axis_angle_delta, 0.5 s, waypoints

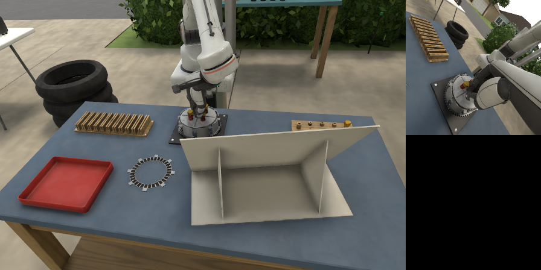R 556 122 104, -10 0 -99, -84 -53 9, 0, tips 29 59 174, 32 75 176, 9 85 179, -15 60 80, -31 59 73. Base. Camera 1304 315 636, -75 -19 -64, -19 98 -7

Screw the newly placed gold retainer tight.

position: 0.0 0.1 0.0; rotation: 0.97 0.23 0.02 0.3; gripper: 2.7; thumb: -1.0 -1.8 0.3; index: 0.2 1.6 0.2; middle: 0.0 0.4 -0.1; ring: 0.0 -0.3 1.2; little: 0.1 -0.3 1.1
base: 0.0 0.0 0.0
